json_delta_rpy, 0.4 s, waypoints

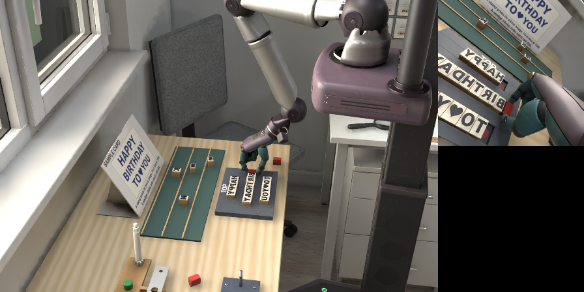R 333 -81 25, -1 0 -100, 99 16 -1, 10, tips 15 30 124, 15 65 125, 7 45 63, -10 43 56, -22 42 51. Base. Camera 11 1352 986, 25 -82 -51, -96 -29 0

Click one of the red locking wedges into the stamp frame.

{"arm": {"position": {"x": -0.7, "y": 0.4, "z": -4.9}, "rotation": {"roll": 0.0, "pitch": -0.1, "yaw": -0.5}, "grip": 0.00, "thumb": {"thumb_x": 1.0, "thumb_y": 17.4, "thumb_z": -5.3}, "index": {"index_x": 3.3, "index_y": -17.7, "index_z": -6.1}, "middle": {"middle_x": 0.0, "middle_y": 0.1, "middle_z": 0.0}, "ring": {"ring_x": 0.7, "ring_y": -0.6, "ring_z": 0.5}, "little": {"little_x": 0.7, "little_y": -1.0, "little_z": 0.7}}, "base": {"forward": -0.1, "left": 0.2, "turn_left": 0.0}}
